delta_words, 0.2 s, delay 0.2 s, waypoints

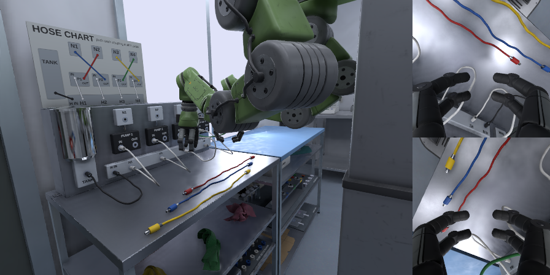R 90 196 935, -7 99 7, -100 -8 2, 36, tips 18 -26 131, 18 26 131, -18 26 131, -18 -26 131. L -75 184 765, -8 99 7, -13 6 -99, 36, tips 19 26 131, 18 -26 131, -18 -26 131, -18 26 131. Base. Camera 1163, -1 18 98, 100 5 0

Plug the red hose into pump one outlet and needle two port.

R right 45 down 25 away 33 tipnear 3 cw 18 tipright 2 close 1t500501500i500500500m500500500r500500500 L right 13 down 33 near 41 tipnear 1 ccw 27 tipright 3t500500500i500500500m500500500r500500500 B501500500
